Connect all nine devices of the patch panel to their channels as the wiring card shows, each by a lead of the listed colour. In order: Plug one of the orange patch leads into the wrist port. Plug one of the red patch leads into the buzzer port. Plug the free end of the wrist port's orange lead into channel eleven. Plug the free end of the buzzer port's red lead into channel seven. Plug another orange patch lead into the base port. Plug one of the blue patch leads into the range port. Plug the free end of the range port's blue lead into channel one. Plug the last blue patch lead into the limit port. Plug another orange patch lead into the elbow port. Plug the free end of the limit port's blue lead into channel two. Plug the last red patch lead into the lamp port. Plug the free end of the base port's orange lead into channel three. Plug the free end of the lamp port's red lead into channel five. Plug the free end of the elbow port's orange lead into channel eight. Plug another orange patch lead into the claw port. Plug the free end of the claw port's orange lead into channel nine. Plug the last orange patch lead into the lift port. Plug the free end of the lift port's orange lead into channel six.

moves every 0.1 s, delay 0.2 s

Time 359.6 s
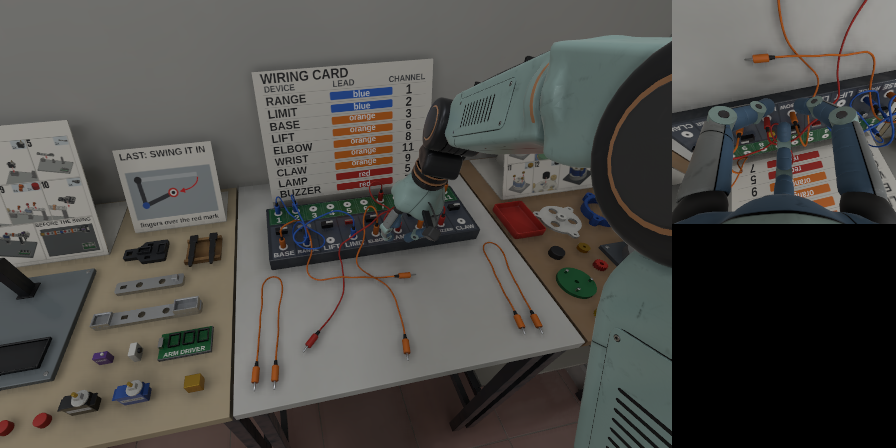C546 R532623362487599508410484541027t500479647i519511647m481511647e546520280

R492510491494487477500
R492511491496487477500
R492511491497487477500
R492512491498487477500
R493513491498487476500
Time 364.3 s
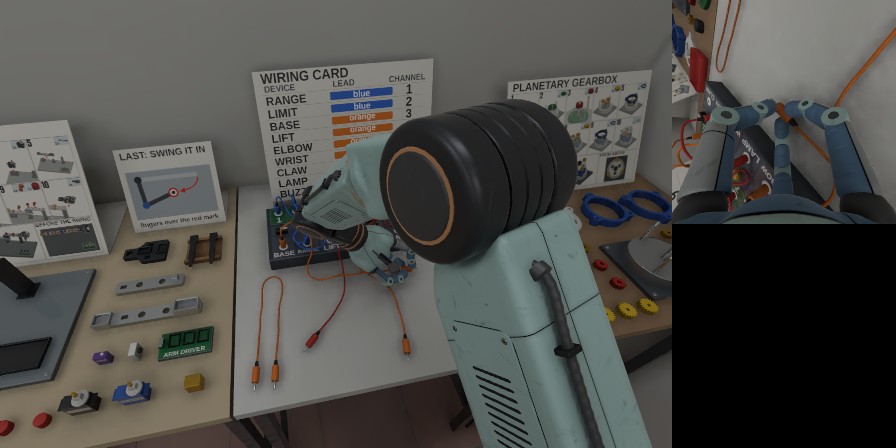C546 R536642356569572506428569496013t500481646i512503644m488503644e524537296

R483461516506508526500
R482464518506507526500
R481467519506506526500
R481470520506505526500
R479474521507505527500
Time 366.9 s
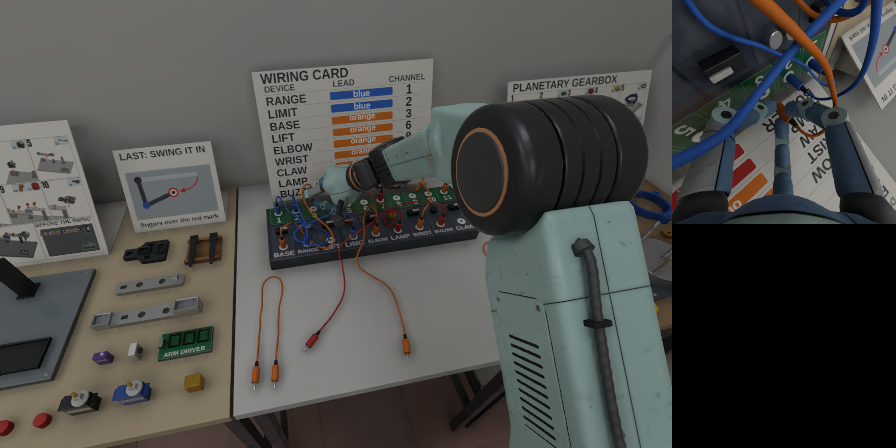C546 R488632400438568540443426537013t500481646i511503644m488504644e539539303

R501504501
R500504500
R500504500
R500503500
R500504500
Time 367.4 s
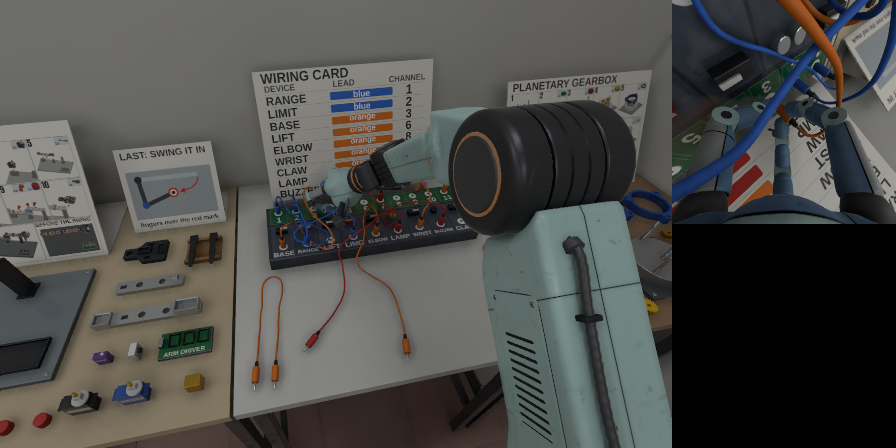C546 R489634400437568537444427539013t500481646i511503644m488504644e539541305

hold
hold
hold
hold
R500502500497500495500
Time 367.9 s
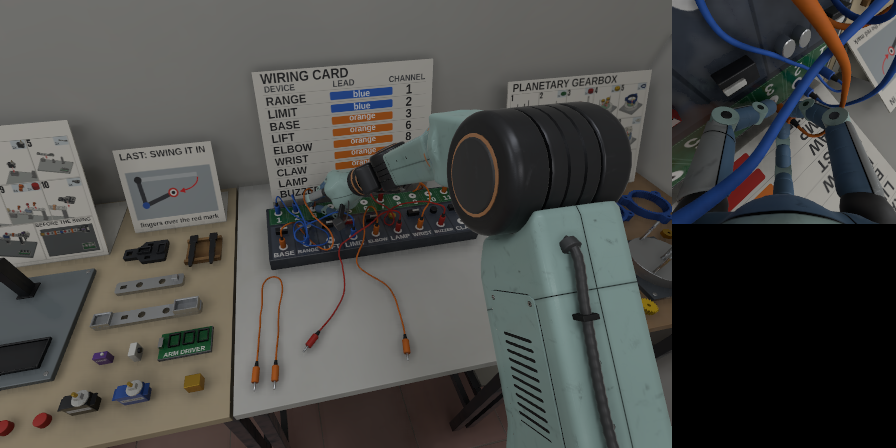C546 R489636400437568538444427539013t500481646i512504644m488505644e539542305

R500504500495500491500
R500505500496500493500
R500507500
R500506500
hold
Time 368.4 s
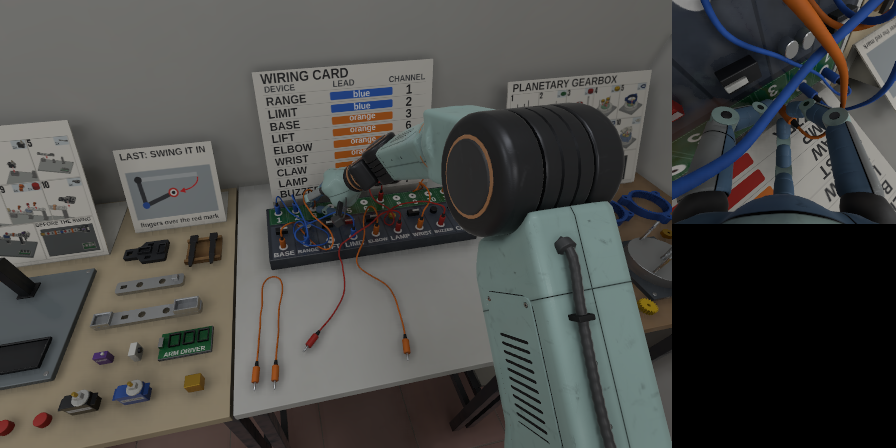C546 R489637400443575534438434542014t500481646i512505644m489506644e538542306

hold
Rt500497501i507506503m492505503
R499501500t500496501i509507504m491506503
R497495501i510508504m490506503
R496490503t500495501i505504501m496503501
R497490502i500500499m501500500
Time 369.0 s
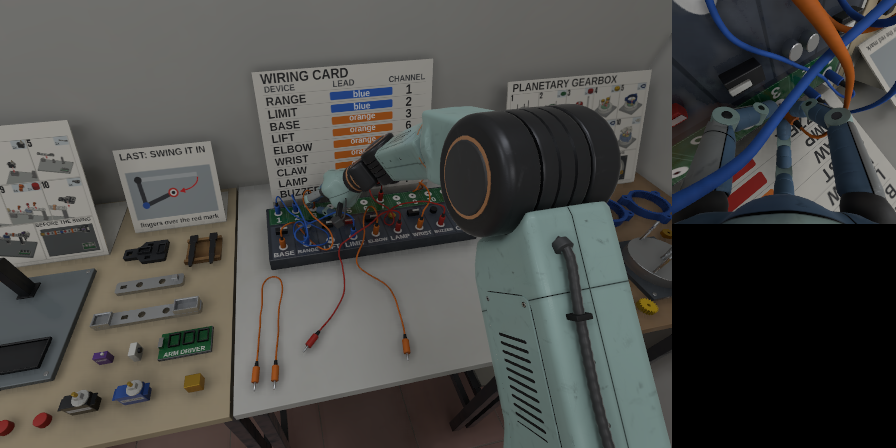C546 R489637399444575534438434543019t500483646i515509646m485509646e538542306

R499494501t500501500
hold
R500499500i499499500m501499500
hold
hold
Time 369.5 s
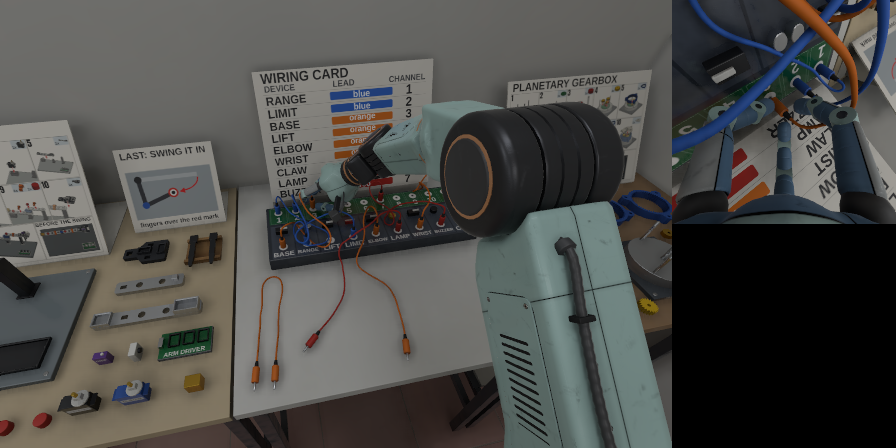C546 R488634400444575534438434543026t500480647i518510646m482511647e537542305

hold
hold
hold
Ri501501501
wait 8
Rt500503500i495497500m504497500
Ri484491492m516491492
Ri483490491m517490491
Ri484491490m516491490
Ri484492489m516492489
Rt500503499i483493489m516493489
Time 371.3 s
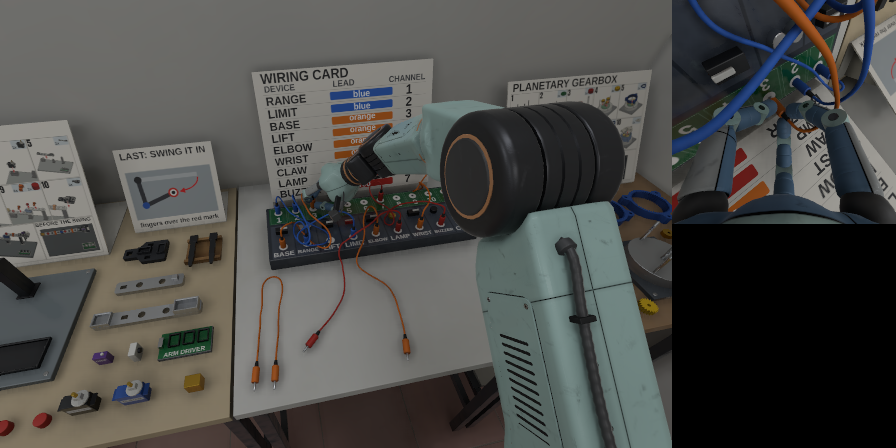C546 R488634400444575534438434543009t500482647i509504643m491504643e537542305

Rt500504498i484494489
Rt500506497
Rt500507497
Rt500508497
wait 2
R498503501
R497505502
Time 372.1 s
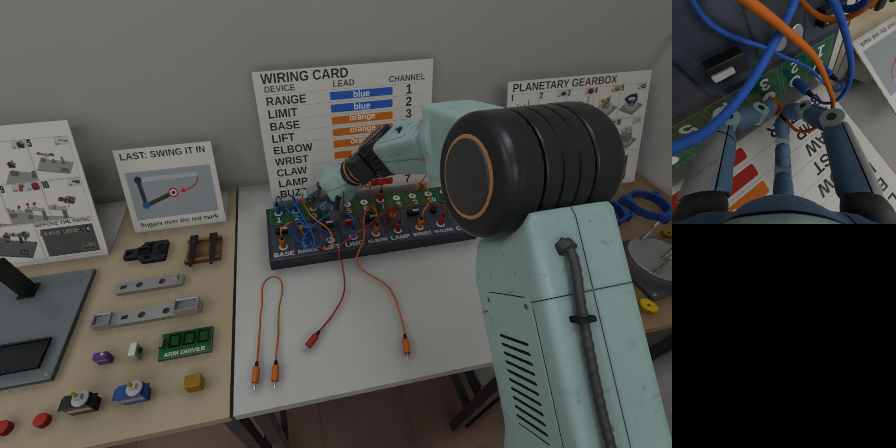C546 R488634400444576534438435543008t500482647i508502642m492503642e537542305

R497508502t500501500
R497512501
R497513501t500501500
R497512501t500502501
Rt500503501
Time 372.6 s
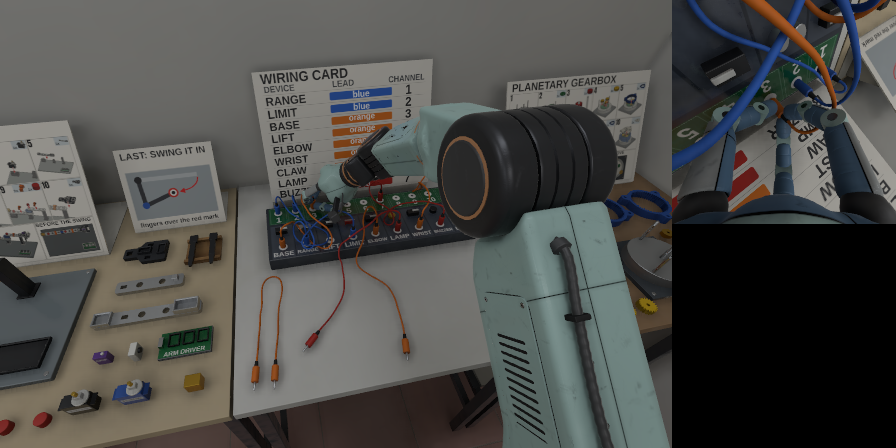C546 R487635401444575534438434543008t500482646i508504642m492504642e537542306

Rt500504500
R498504501
R498501501
R498500500
hold
hold
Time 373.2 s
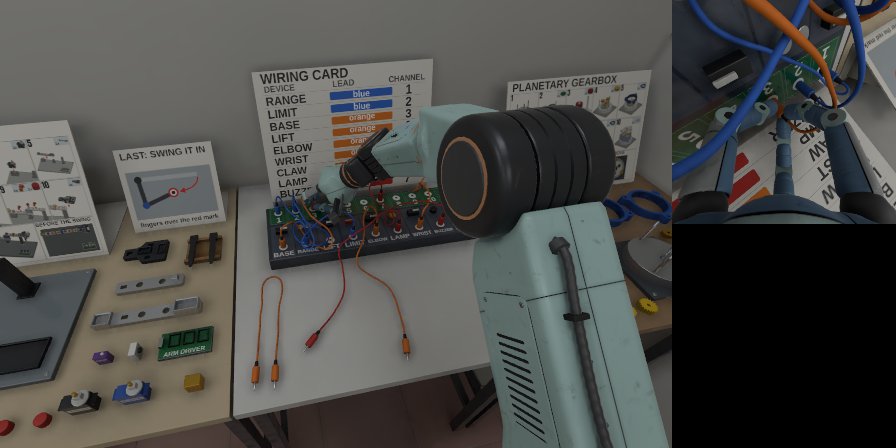C546 R487635401444576534438435543008t500483647i508504642m492504642e537543306

Rt500496499i505505503m495504503
Ri513510505m488509505
Rt500496499i515511506m486510506
Ri514509504m489507503
R500499500t500499500i509506502m498501500
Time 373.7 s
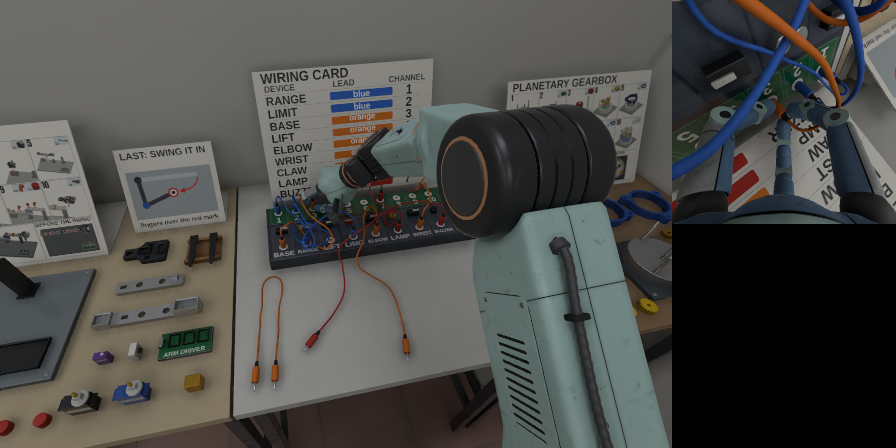C546 R487636400444576534438435543020t500479647i514508645m485508646e537542306

R502494499t500501500m502498499
R504488497i502502500m503498499
R508482494499501501500i499500500
R511477490497502501500i499499500
R511478483492504502500i498499500
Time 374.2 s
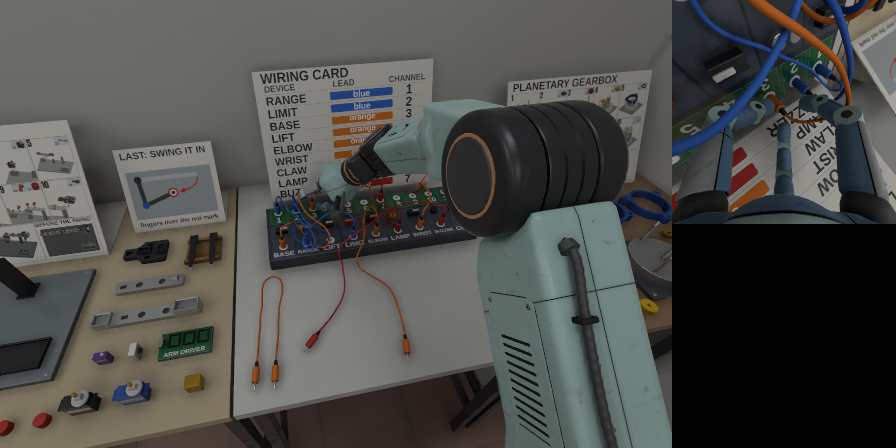C546 R488632400444575534438434543032t500479646i524514648m481511647e538541304

R509482476487507504500i498499500
R506488470481511504500i497498499
R504493467477513504500i496497499
R503496466476514504500
R504498466475514503500
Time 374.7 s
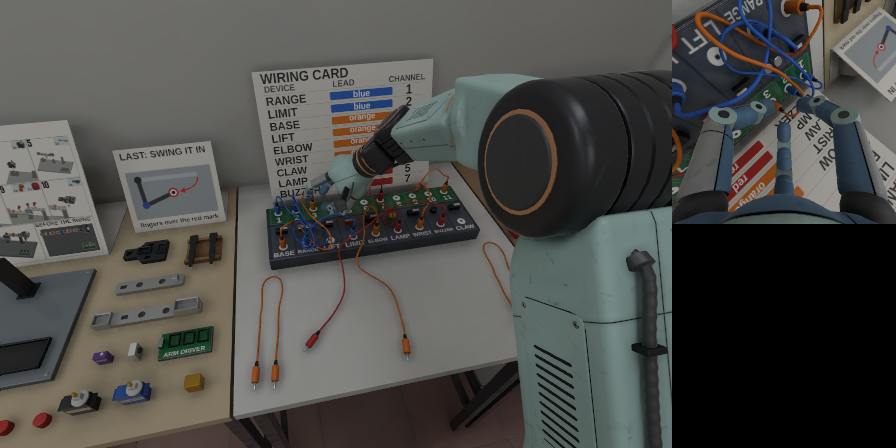C546 R493622387443578524450443565029t500479646i521512647m481511647e541532296

R504500467475514502500
R503501467475514501500
R502503468475514499500
R502503468475514497500
R503505468474514496500
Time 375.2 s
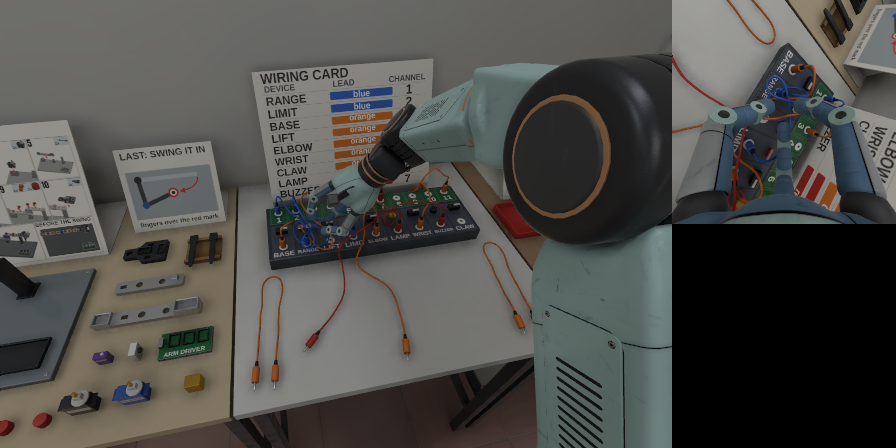C546 R494622368443582503475478594026t500479646i518511647m481511647e542528291

R503507469475513495500
R503508470476512494500
R502509471476512492500
R502510471475512491500
R502511471476512490500
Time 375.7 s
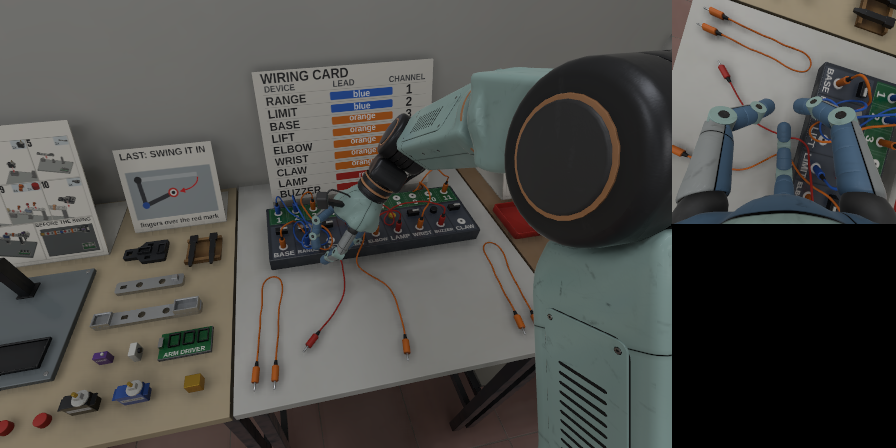C546 R496625350448583479501525597026t500479646i518510647m481511647e541527290

R502512472477511488500
R502514472477510487500
R501516475479509488500
R500518478482508489500
R500519483487505492500
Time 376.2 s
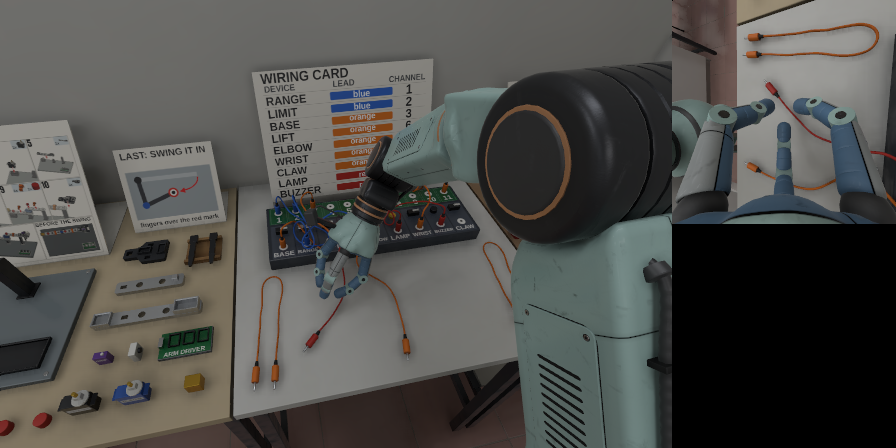C546 R497632334457578454530561574026t500479646i518510647m481511647e539530293

R499518489493502496500
R499511495
R499504499
hold
R500500500
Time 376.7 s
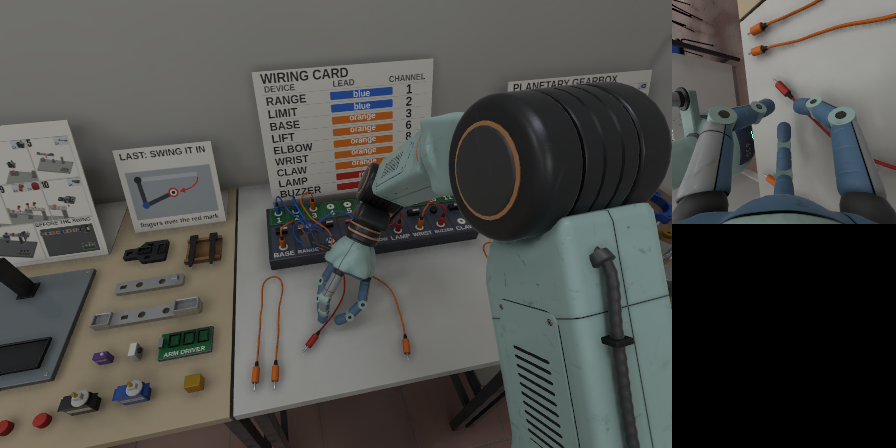C546 R497640326461573443541568560026t500479646i518510647m481511647e537535299

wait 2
R494504494499501500500t500502500i497498499m503498499
R488507487497501501500t500506498i491495496m509495496
R486508485497501502500t500503499i496497498m504498498
R487509486497501502500t500507497i491495496m508495496
R491511489t500498501i504502502m497502502
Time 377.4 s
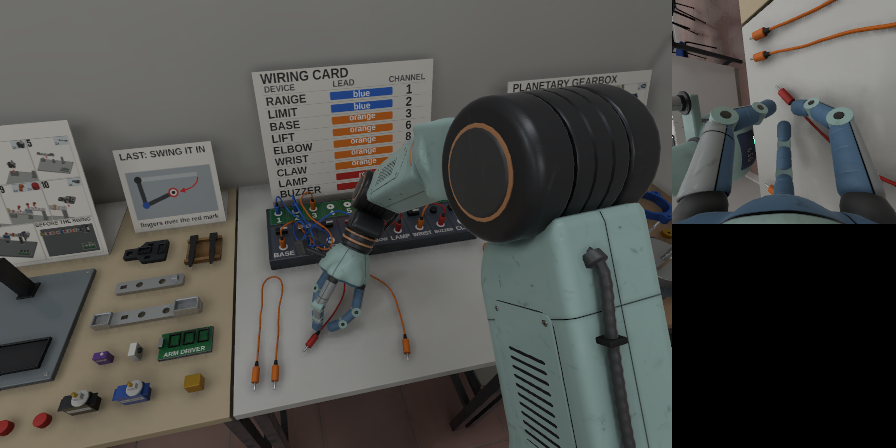C546 R493642323460571442541570558017t500483646i514508645m486508645e535536299

R495511494
R498509497m495503503
R500507499t500498501
R500505500
Ri501502501
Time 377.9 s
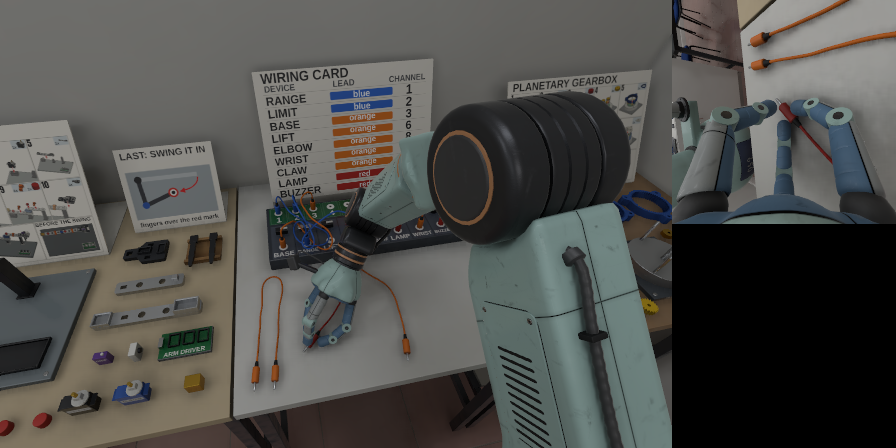C546 R490647319459569441540572557020t500482646i516508646m485509646e533538300

Ri501504501
Rm498504502
Ri502505502m498505502
Ri502506502
Ri491497500m509497500
Ri483493491m516493492
Ri484493491
Ri488497492m512497493
Ri489500495m511501495
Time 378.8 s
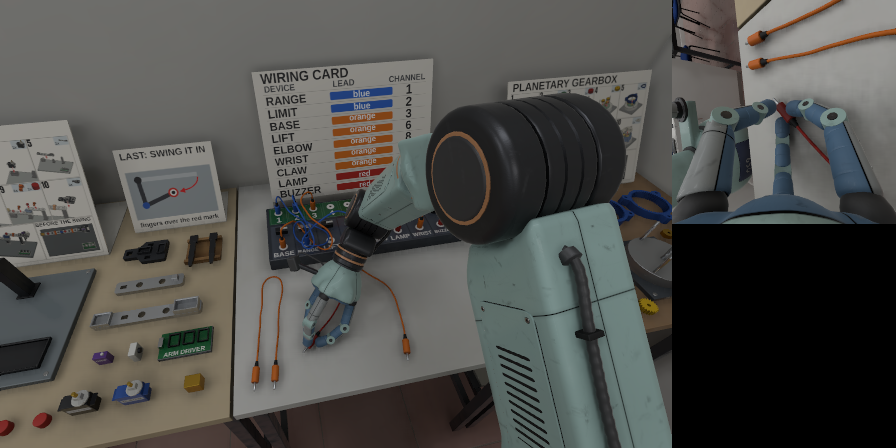C546 R490648319459569441540572557013t500481646i512503645m488504645e533538301

R500500500i490502496
hold
hold
hold
hold
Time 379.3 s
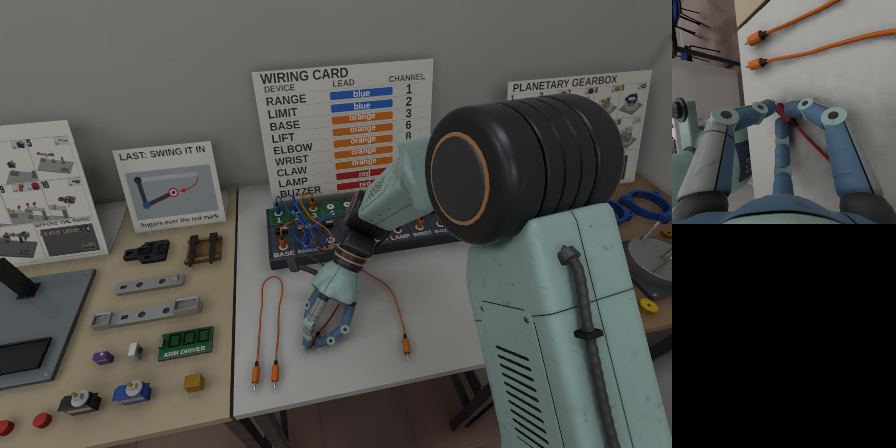C546 R490648319459569441540572557013t500481646i511503644m488504645e533538301

R500494500
R501487501502500499500
R502478506506499497500
R502470511510497496500
R502464518515495493500
R504463523520495491500
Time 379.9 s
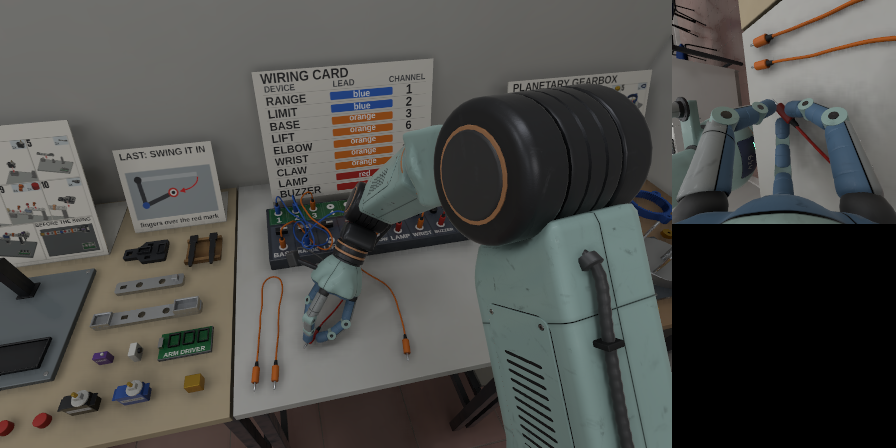C546 R490643320461573444541569560013t500481646i512503644m488505645e534534297

R505463527523495489500
R505465529523496488500
R505468532524497488500
R506470534524498489500
R507473536524499489500
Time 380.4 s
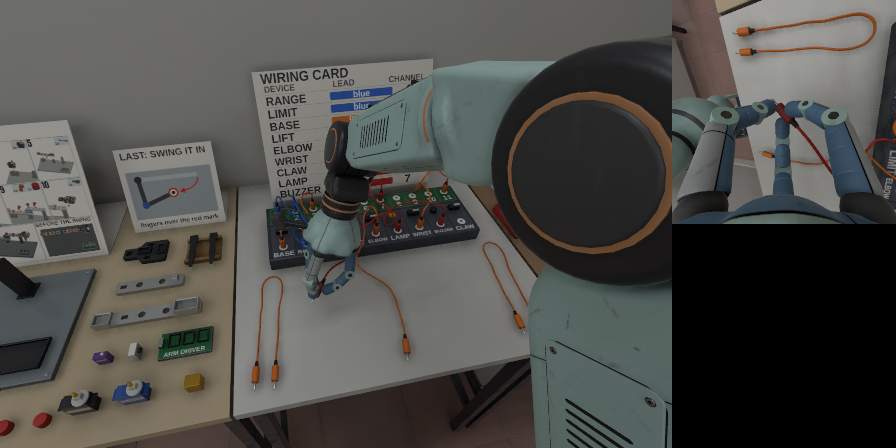C546 R493624334480594472544534583013t500481646i511503644m488505645e536522281

R507476538524500488500
R507481540524500488500
R508485543524500488500
R509491545523500489500
R509498546522499489500
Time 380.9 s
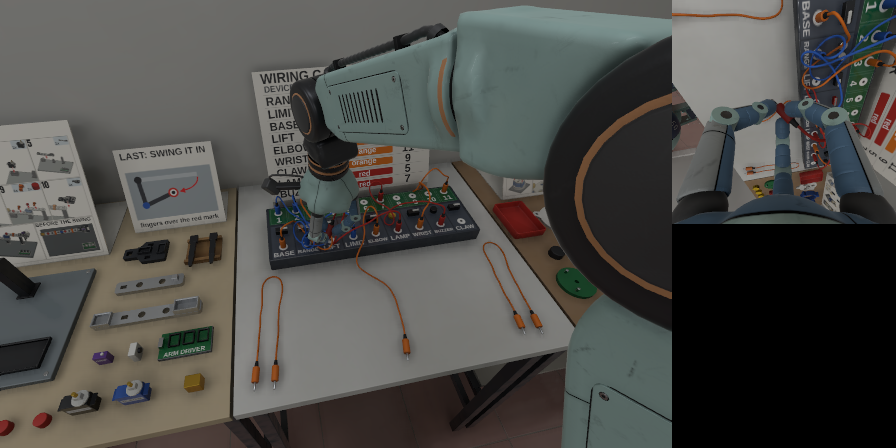C546 R498609356501599516544485588013t500481646i511503644m488505645e537518273

R508505546521498489500
R508511546519498490500
R509518545516497491500
R509524544514496492500
R508529539512496494500
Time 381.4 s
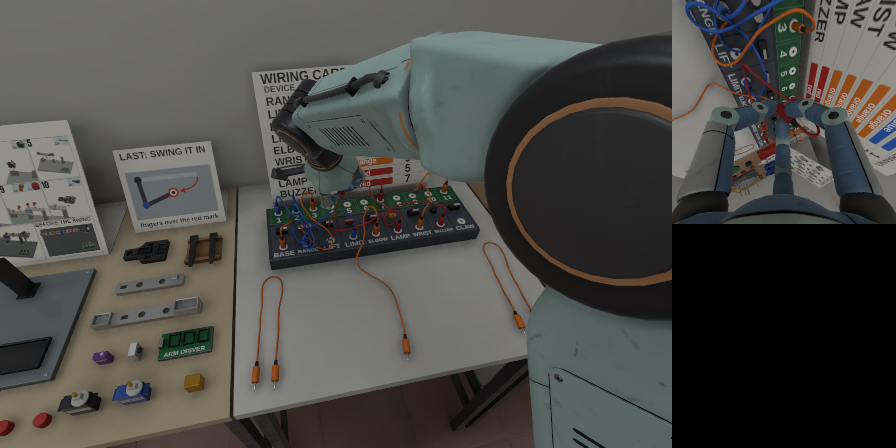C546 R503608382519583552536445576013t500481646i511503644m488505645e532522279

R507533532509496495500
R505534522506496496500
R504533514503498497500
R502529506502499499500
R501521502
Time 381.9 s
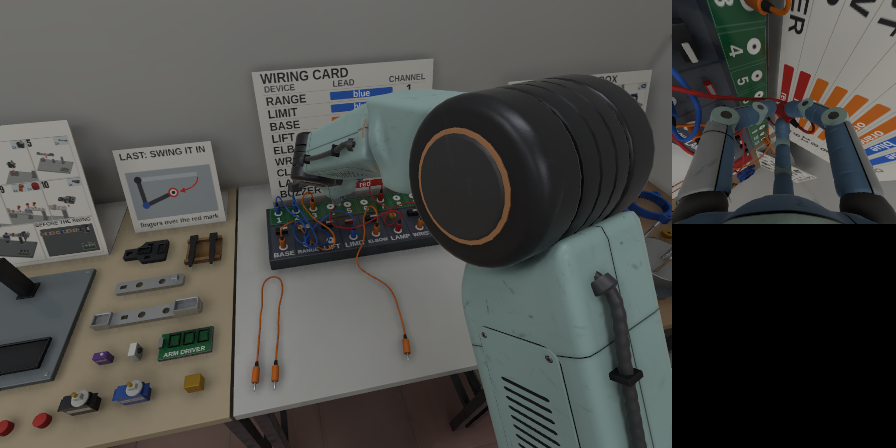C546 R507623401523570568523429566013t500481646i511503644m488505645e527532292

R501511500
hold
hold
hold
hold
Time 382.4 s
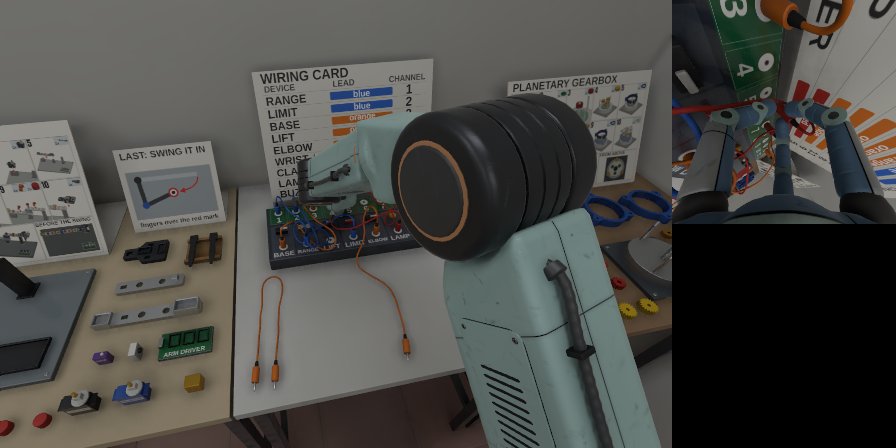C546 R508632403523569569522427565013t500481646i511503644m488505645e526537297

R504500498
R509499496
R514497496
R515498495
R509499497
hold
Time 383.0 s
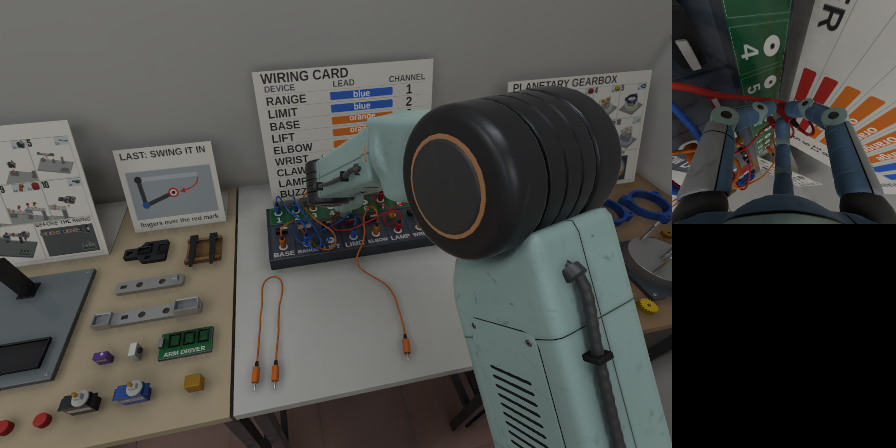C546 R512631401523569569522427565013t500481646i511503644m488505645e527535295

hold
hold
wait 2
R494501502
R488502504
R486503504
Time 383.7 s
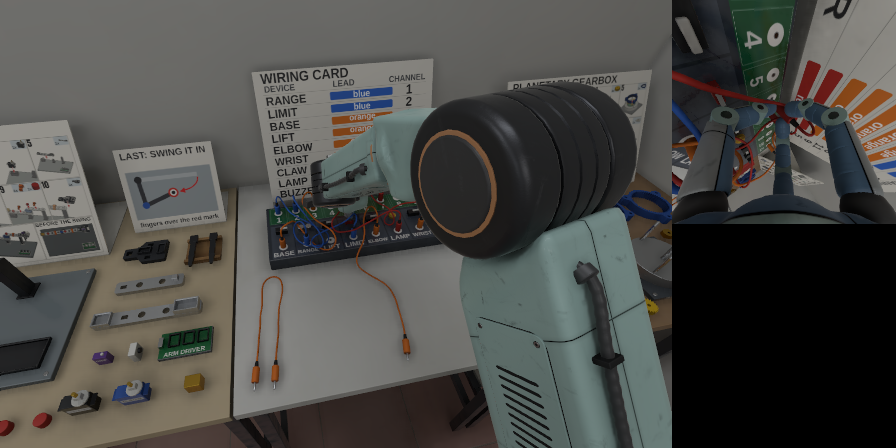C546 R513631401523569569522427565013t500481646i511503644m488505645e528534295

R487501504
R493501502
R498500501
hold
hold
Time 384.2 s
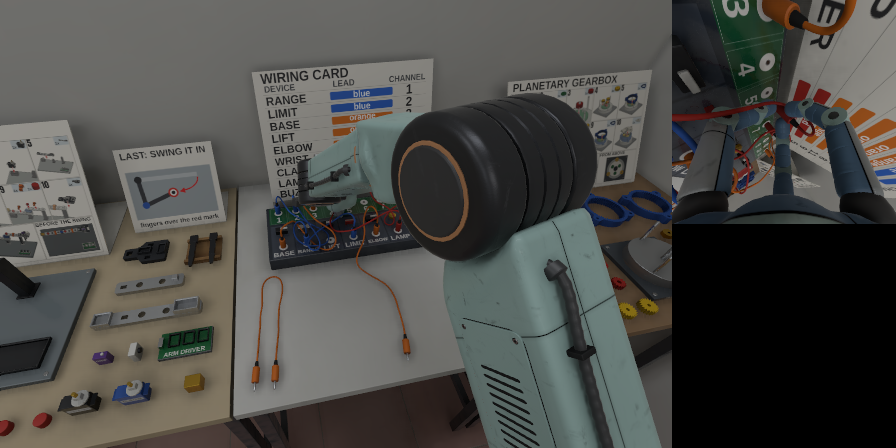C546 R508632403523569569522427565013t500481646i511503644m488505645e526537297

hold
R500503500501500500500
R499506500502500501500
R499506500
R500504500
R500503500
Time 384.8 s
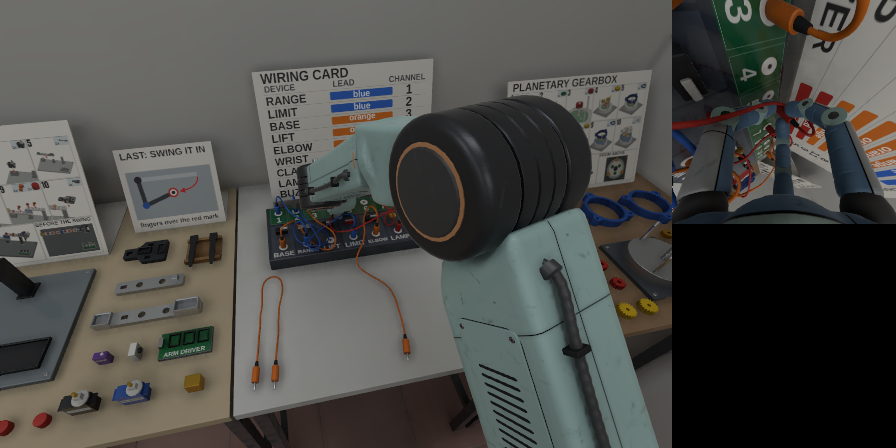C546 R507634403522568570523426564013t500481646i512503644m488505645e525537297

R500503501
R500504501
R500504500
hold
R500501500
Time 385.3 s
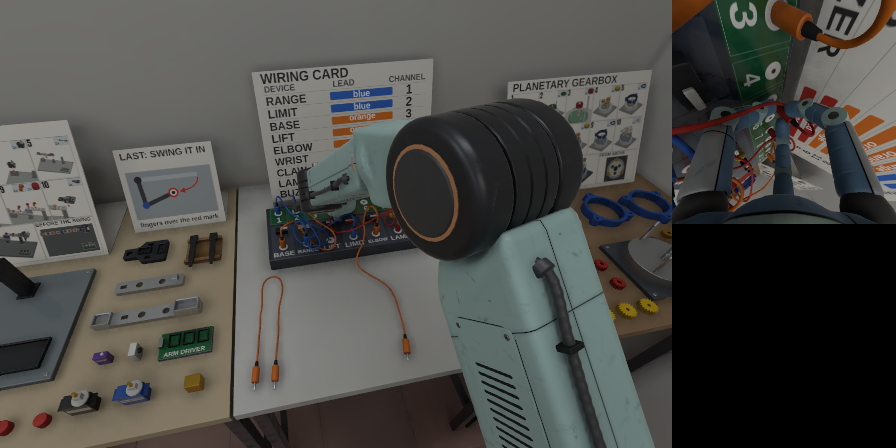C546 R507635403522568570523426564013t500481646i511503644m488505645e525538298

hold
hold
R500501500498500500500
R500502500495500500500
R501502501493500501500
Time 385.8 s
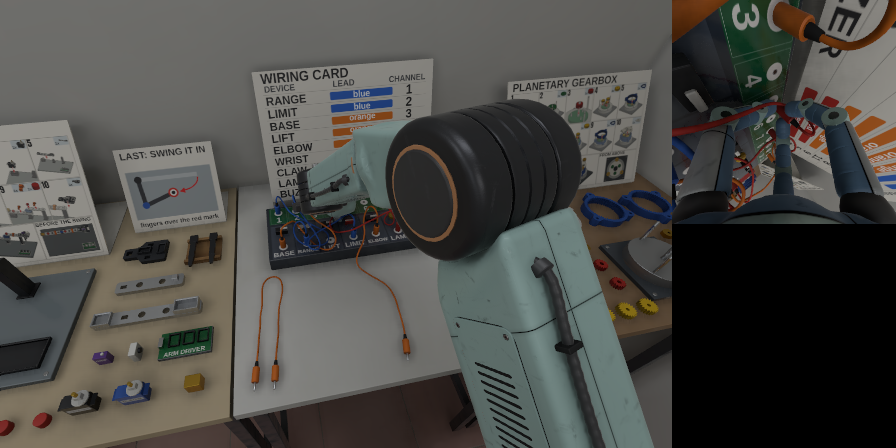C546 R507636403522568570523427564013t500481646i512503644m488505645e525538298

R501502501492500502500
R500503500494500502500
R499505499
R500506500
hold
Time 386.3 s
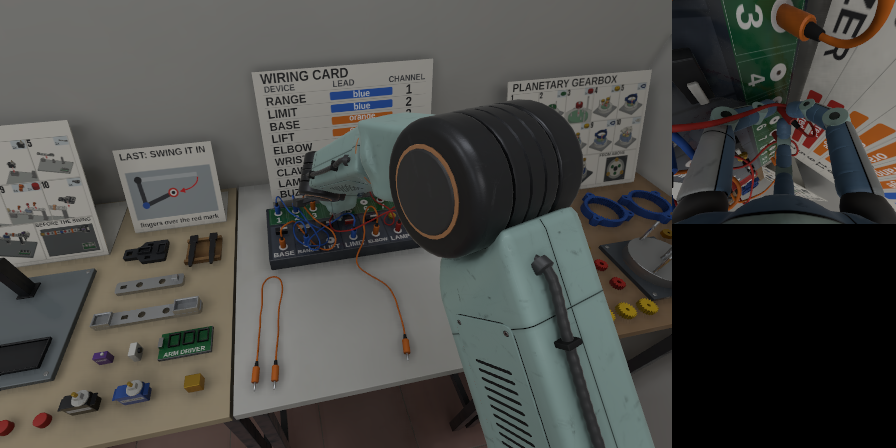C546 R507636403521575562525434571014t500481646i512505644m488507645e526539299

R500503500
hold
hold
R500501500t500497501i508506503m493504502
R500499501t500496501i509507503m491505502
R501494503i509508503m491505502
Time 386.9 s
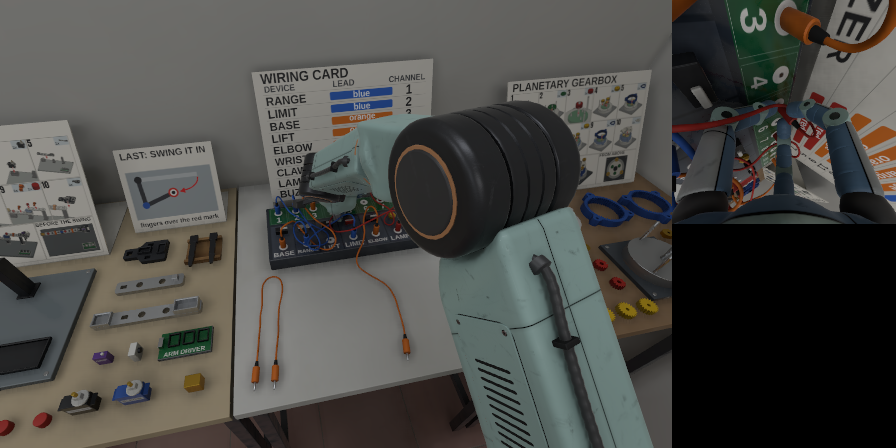C546 R507637403521576562524434571013t500482646i512505644m488507645e525539299

R502490505t500496501i505504502m495503501
R502491503t500499500i500500501m501500500
R501494501t500501500i498498500
Ri498498499
Rm501499500
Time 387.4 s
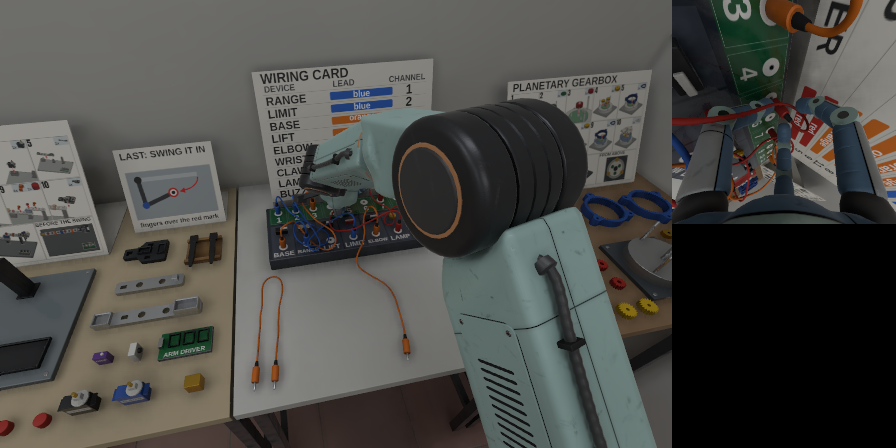C546 R508634404521576562524435572030t500478647i520512648m480512647e526538299

hold
hold
Rt500503500i488493497m513492496
Ri483490491m517490491
Ri483490491m517490491
Ri484491489m516491489
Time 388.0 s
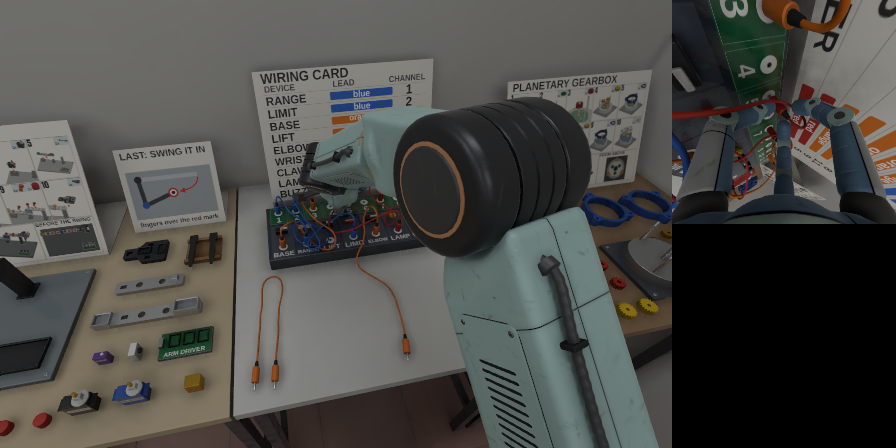C546 R508633404521576562524435572017t500481647i514508646m487507645e526538298

Rt500503499i484492488m516493488
Rt500506498i483494488m516494488
Rt500508497i484495489m516495489
Rt500510496
Rt500512496
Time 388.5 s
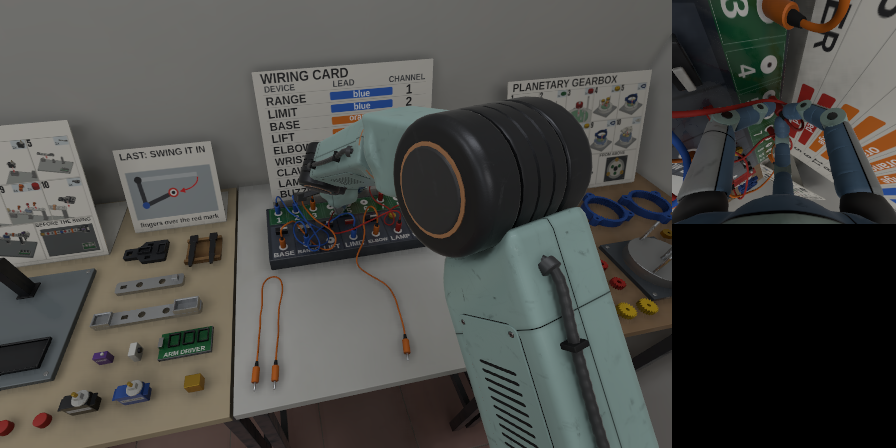C546 R508633404521576562524435572008t500480647i509502642m492502642e526538298

hold
hold
R500502503
R501505504
R501508504t500500499
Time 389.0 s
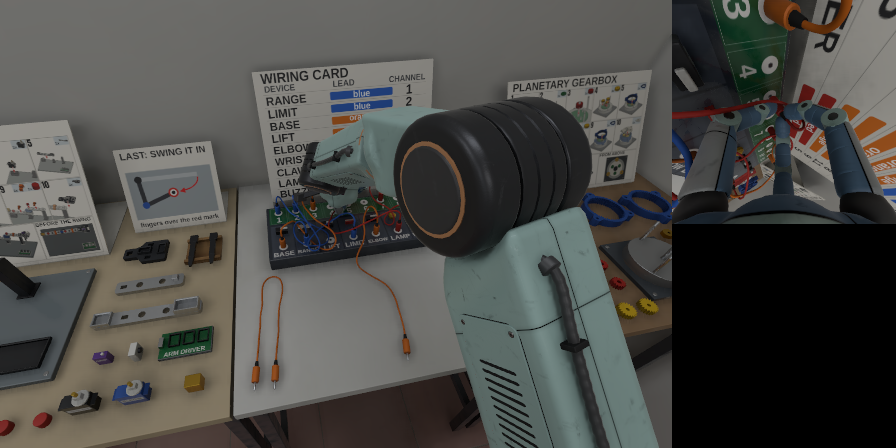C546 R508633404521576562525435572008t500482647i509504642m492503642e526538298

R501511504
R501512504i484491488m515492489
R502512503i484492489
Rt500502500
R501507502t500504501
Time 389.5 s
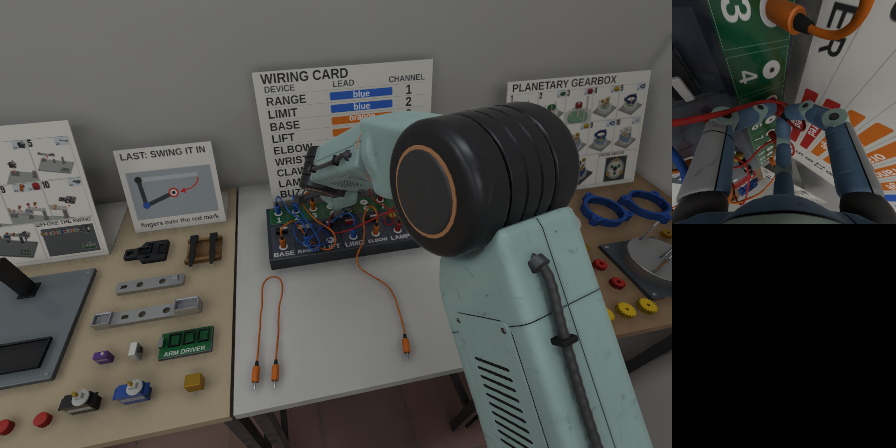C546 R508636405520576562525435572008t500481646i509504642m493504641e526540300

R501504502
R501500501
hold
hold
hold
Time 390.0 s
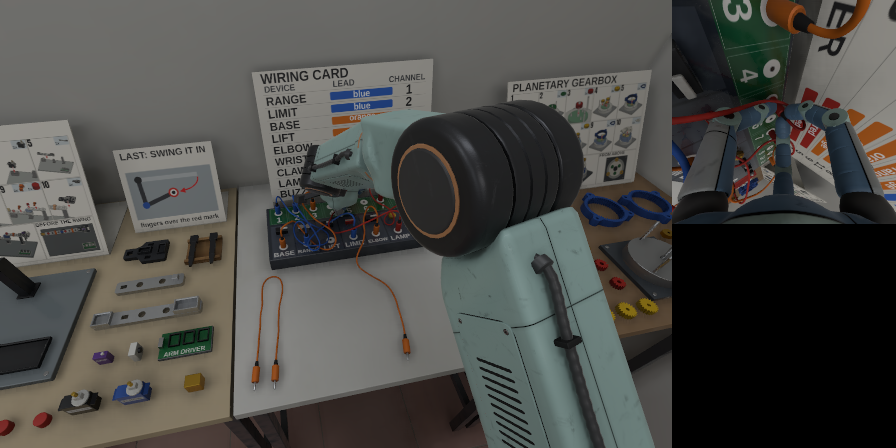C546 R508635404520576562525435572008t500482648i509504642m492503641e526539299

Rt500497499i511507505m487509506
Ri513509506m485511507
Rt500496498i515510506m484512507
R500500501t500497499i508505503m493505503
R499497499i504502501m501499499
R499492497t500500501
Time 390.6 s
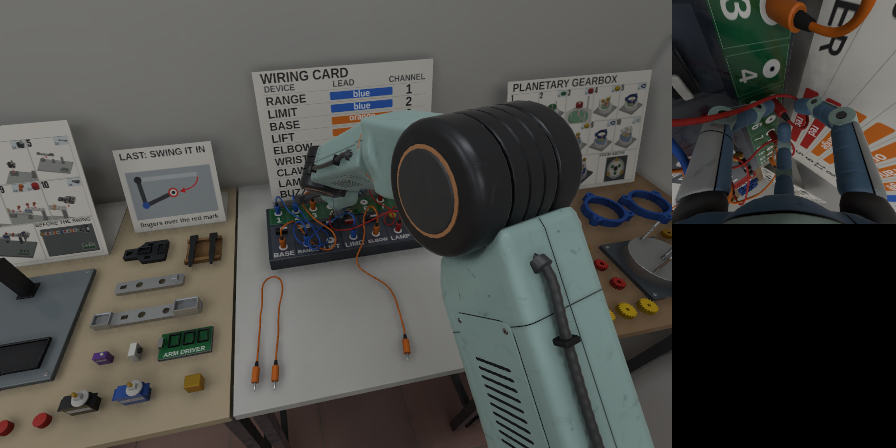C546 R508635405521576562524435572031t500478646i520512647m479513648e526539299

R498485494t500501501i501500500
R498480489499500499500i500499500
R500476482498500498500t500501500i497498499m501499500
R503474475495500497500t500501500
R507473469491500496500
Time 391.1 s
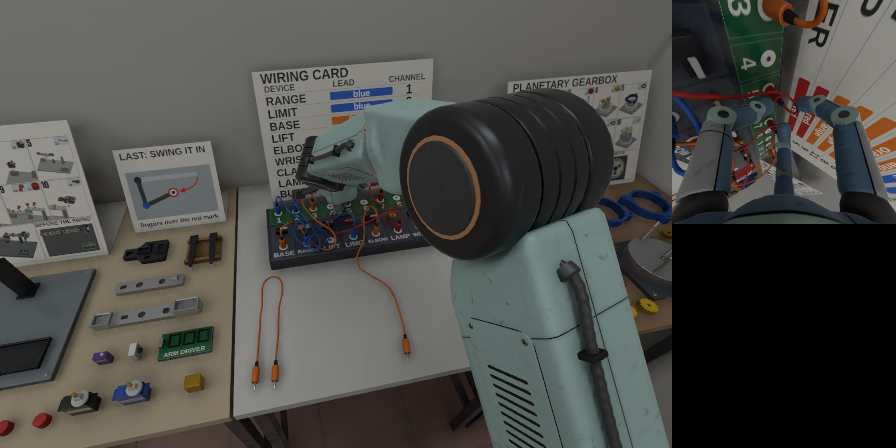C546 R507628401521576561524435572030t500478647i522512648m481511647e527535296

R512476463487500494500
R516480458483500494500
R517485456480500495500
R518491456477499496500
R518497457475498498500
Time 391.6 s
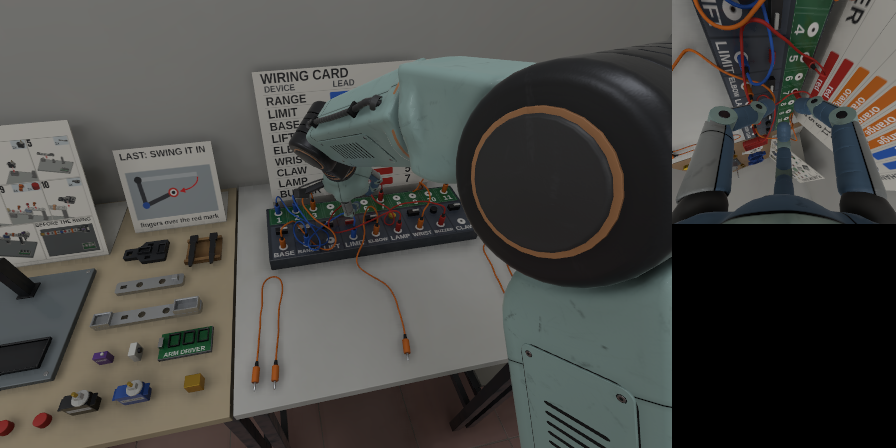C546 R513615381528585544518450585027t500479647i519511647m482510647e532525284

R518502458474498500500
R518507460473498501500
R517511462472498503500
R516515465472498505500
R515518467472499507500
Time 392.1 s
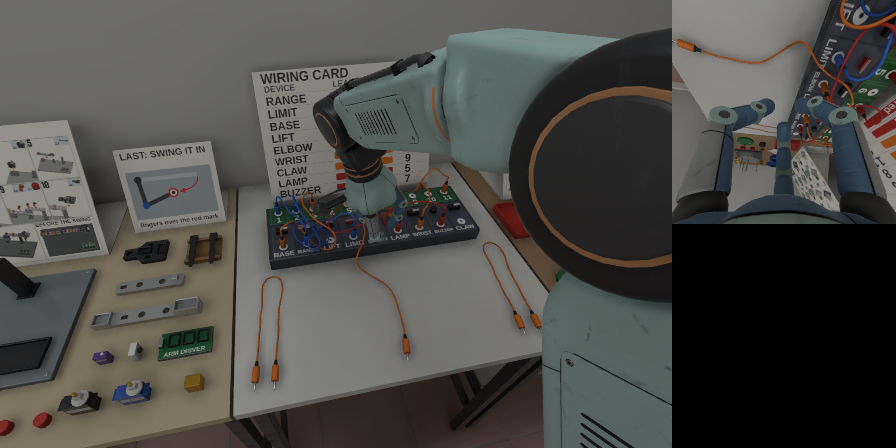C546 R523616356527596503513493599027t500479647i519511647m482510647e536521279

R514520469473500509500
R513522471474501510500
R513523473475501511500
R512526476476502511500
R510527479479503510500
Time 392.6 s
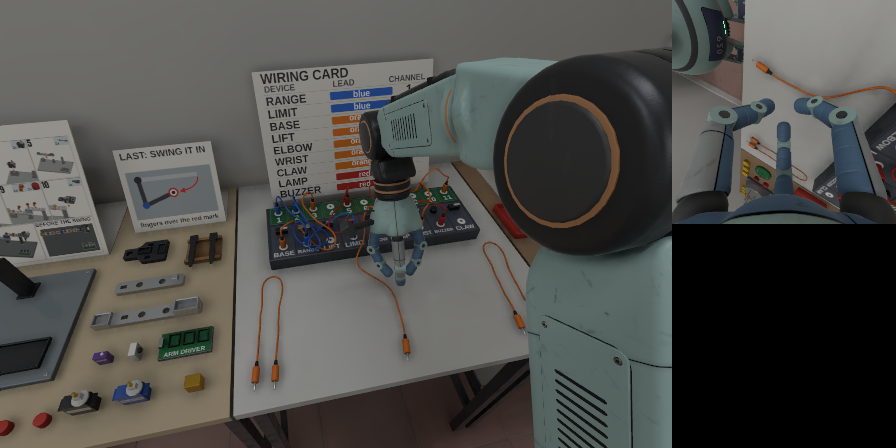C546 R530626337512589457509543590027t500479647i519511647m482510647e539526288

R507526483485503508500
R505524487490502505500
R503517492495501502500
R501508497
hold
